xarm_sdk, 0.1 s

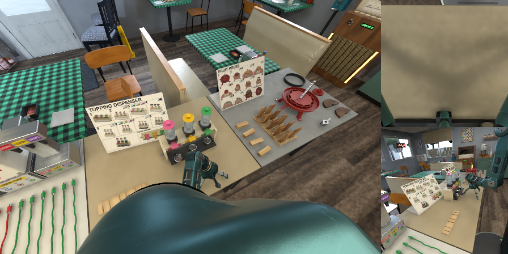R 276 -217 10, -4 0 -100, 49 87 -2, 148, tips 0 -109 135, 94 54 138, -94 54 137. Base. Head -25 55. Camera 95 -31 847, 52 -24 -82, -42 -91 0
arm.set_servo_cartesian([275.6, -216.7, 10.0, -178.6, -2.1, 150.8])
arm.set_gripper_position(850)
arm.move_thumb(0.0, -108.8, 134.6)
arm.move_index(94.0, 54.3, 137.6)
arm.move_middle(-94.2, 54.4, 137.5)
base.move(0.0, 0.0, 0.0)
head.move(-25.1, 54.9)

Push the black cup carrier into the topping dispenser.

arm.set_servo_cartesian([275.5, -216.6, 9.9, -178.6, -2.1, 150.8])
arm.move_thumb(0.0, -108.7, 135.1)
arm.move_index(93.9, 54.9, 137.7)
arm.move_middle(-95.2, 54.9, 137.0)
base.move(0.1, 0.0, 0.0)
